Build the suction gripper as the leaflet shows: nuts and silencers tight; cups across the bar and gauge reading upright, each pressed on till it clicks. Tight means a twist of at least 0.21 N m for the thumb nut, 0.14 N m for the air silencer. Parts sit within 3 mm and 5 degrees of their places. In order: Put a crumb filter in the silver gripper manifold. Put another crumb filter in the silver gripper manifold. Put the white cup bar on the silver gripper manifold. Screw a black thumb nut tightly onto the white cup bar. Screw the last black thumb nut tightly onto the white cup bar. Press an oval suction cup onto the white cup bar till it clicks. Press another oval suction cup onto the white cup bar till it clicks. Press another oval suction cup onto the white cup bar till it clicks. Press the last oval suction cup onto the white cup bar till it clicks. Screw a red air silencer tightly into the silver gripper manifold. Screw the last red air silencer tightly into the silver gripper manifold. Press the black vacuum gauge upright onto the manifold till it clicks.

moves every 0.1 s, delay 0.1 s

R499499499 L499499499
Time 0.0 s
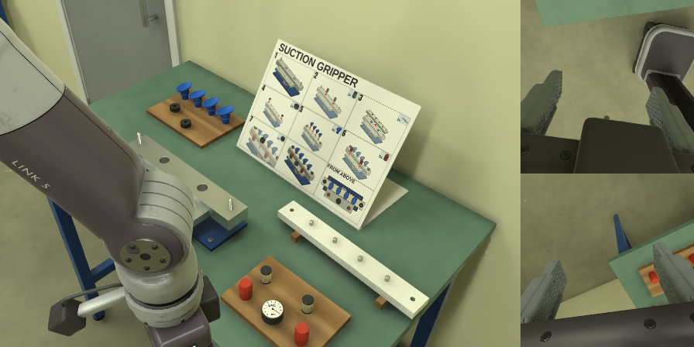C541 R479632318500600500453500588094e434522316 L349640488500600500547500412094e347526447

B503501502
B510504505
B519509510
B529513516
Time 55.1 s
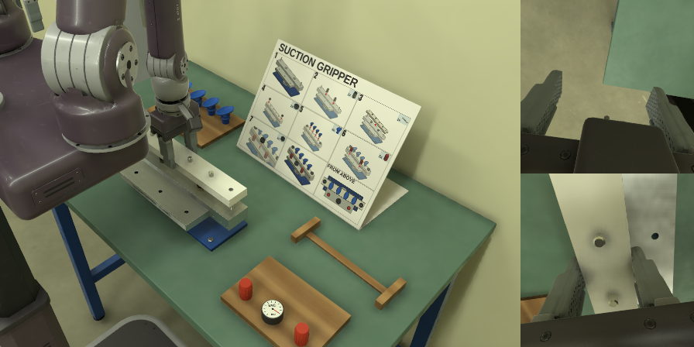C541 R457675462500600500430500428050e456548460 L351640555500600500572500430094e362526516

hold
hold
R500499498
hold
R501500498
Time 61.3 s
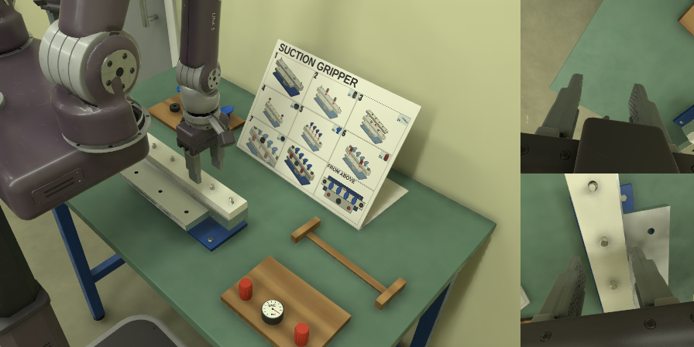C541 R474671445499600501430500428050e477545447 L377652556499600500596501471053e377533523

R531497466 L532513499500484499500
R532498467 L532513500501484499500
R532498467 L532512501501483499500
R532498467 L532512501501483499500
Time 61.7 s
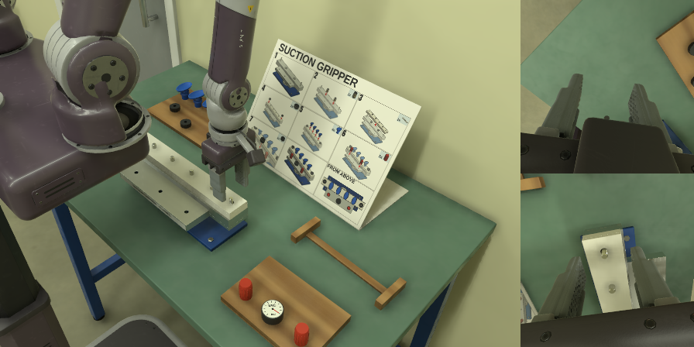C541 R488670431499600501430500428050e490543431 L391658556499600500600501495053e386538526

R531498466 L531513500500484499500
R529499464 L532513500500484499500
R527499462 L533513501501483499500
R524499462 L532512501501483499500
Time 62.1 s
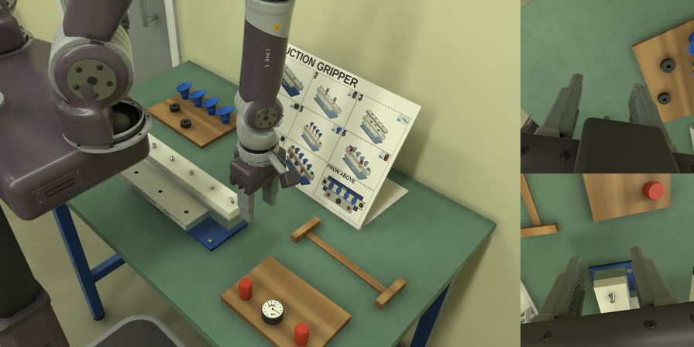C541 R501670416499600501430500428050e498543415 L405664556499600499598501520053e395544528

R521500463 L531512501500484499500
R521499462 L530513501500484500500
R523497460 L530513501500484500500
R525497460 L530512501501484499500
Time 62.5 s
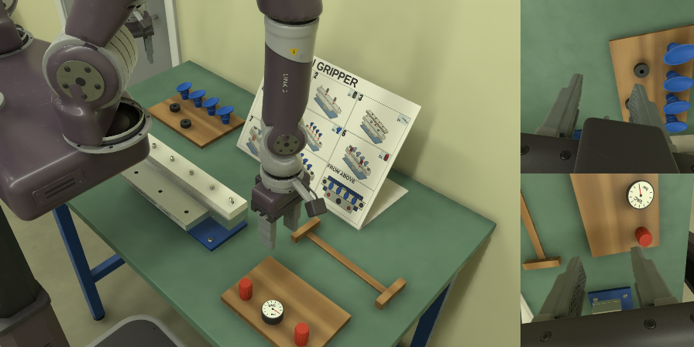C541 R510670400500600500430500428050e502544400 L419670557499600499590501544053e405550528

R524498460 L530512501501484499500
R521498464 L528511501501485499500
R516499469 L524510501500487499500
R512500477 L518507502500490499500
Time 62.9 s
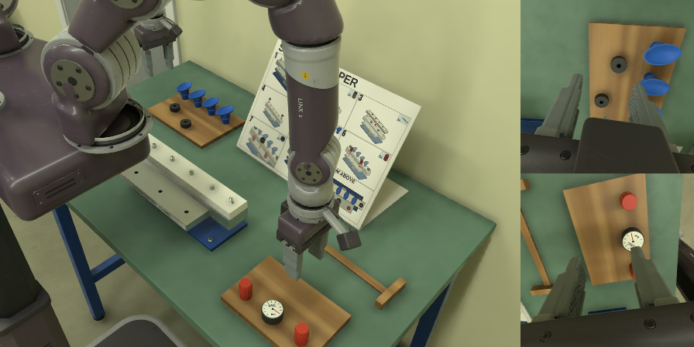C541 R520670384500600501430500428050e504544387 L432675557499600500577501564053e413557528

R508500484 L512504501500493499500
R503499491 L506501501
hold
hold
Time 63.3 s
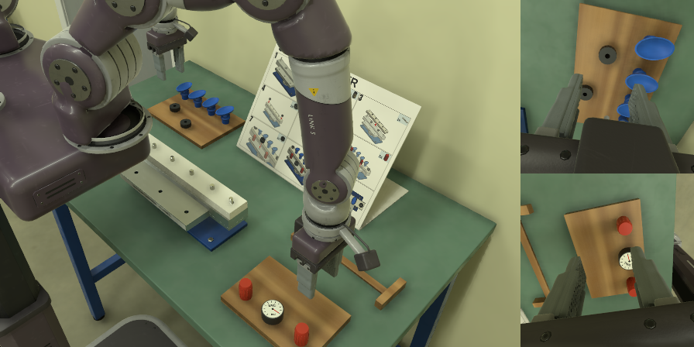C541 R524670376500600500430500428050e504546382 L438678558499600499569501572053e416561528

hold
hold
hold
R498499501 L498499500
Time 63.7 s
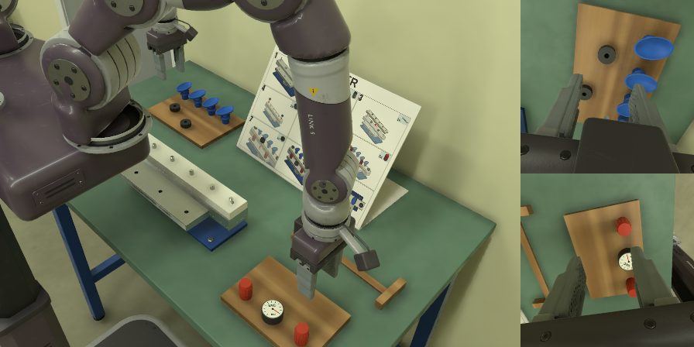C541 R524670376500600500430500428050e504546382 L438677558499600499570501572053e416561528

L497499500
hold
hold
hold
R499499500 L499507499501500500496
